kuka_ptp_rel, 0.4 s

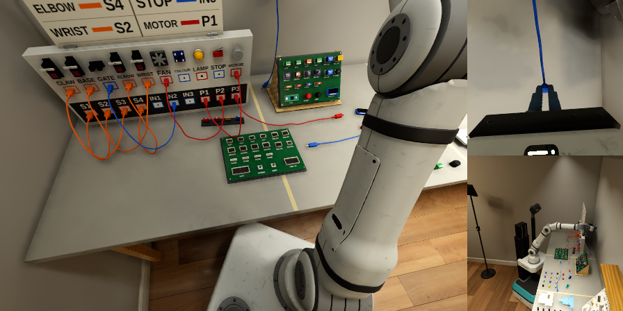R joints -15 24 58 68 61 -72, 668 351 425, 29 92 -27, -95 30 0, 11. Torso joints 278. Base. Head 21 56. Camera -10 176 498, 52 20 -83, 36 -93 0

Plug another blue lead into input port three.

PTP_REL {A1 -0.11, A2 0.19, A3 -0.56, A4 -0.13, A5 0.28, A6 0.34}
GRIP(0.0)
